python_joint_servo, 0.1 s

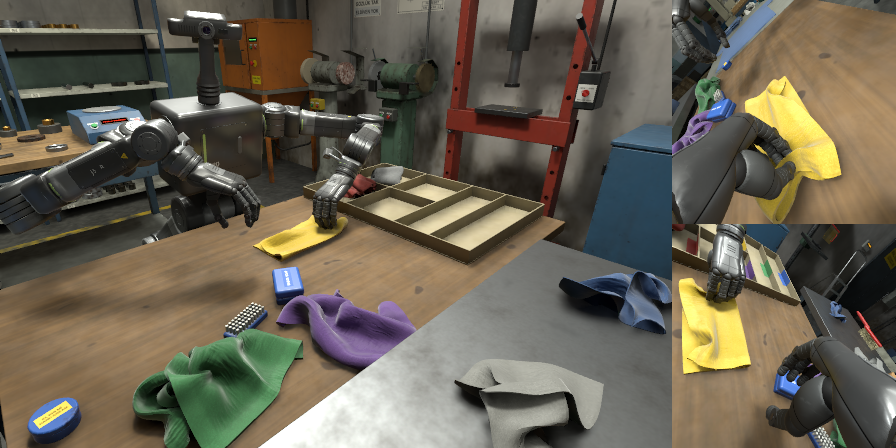R joints 78 64 -49 119 90 -68 2, 471 -198 933, 9 10 -99, 64 76 14, 40, tips 15 19 124, 21 74 125, 4 74 125, -13 75 122, -28 77 109. L joints 90 50 -83 110 106 -56 -38, 442 93 819, 1 -7 -100, 0 100 -7, 2, tips 18 -43 121, 22 -61 126, 4 -60 126, -12 -56 122, -28 -57 109. Torso joints 170. Base. Camera 1161 -597 1272, -64 65 -42, 72 70 -2
right.servo_j([1.367, 1.126, -0.849, 2.083, 1.577, -1.191, 0.034])
right.gripper.move(0.040)
right.move_thumb(0.015, 0.019, 0.124)
right.move_index(0.021, 0.074, 0.125)
right.move_middle(0.004, 0.074, 0.125)
right.move_ring(-0.013, 0.075, 0.122)
right.move_little(-0.028, 0.077, 0.109)
left.servo_j([1.571, 0.878, -1.445, 1.925, 1.858, -0.985, -0.655])
left.gripper.move(0.002)
left.move_thumb(0.018, -0.043, 0.121)
left.move_index(0.022, -0.061, 0.126)
left.move_middle(0.004, -0.060, 0.126)
left.move_ring(-0.012, -0.056, 0.122)
left.move_little(-0.028, -0.057, 0.109)
torso.move(0.170)
base.move(0.000, 0.000, 0.000)

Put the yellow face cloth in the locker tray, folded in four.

right.servo_j([1.369, 1.125, -0.849, 2.082, 1.578, -1.192, 0.034])
right.move_index(0.021, 0.073, 0.125)
right.move_ring(-0.013, 0.074, 0.122)
left.servo_j([1.571, 0.876, -1.449, 1.926, 1.855, -0.989, -0.649])
left.gripper.move(0.000)
left.move_thumb(0.018, -0.063, 0.112)
left.move_index(0.020, -0.043, 0.119)
left.move_middle(0.004, -0.051, 0.122)
left.move_ring(-0.012, -0.054, 0.122)
left.move_little(-0.028, -0.056, 0.109)
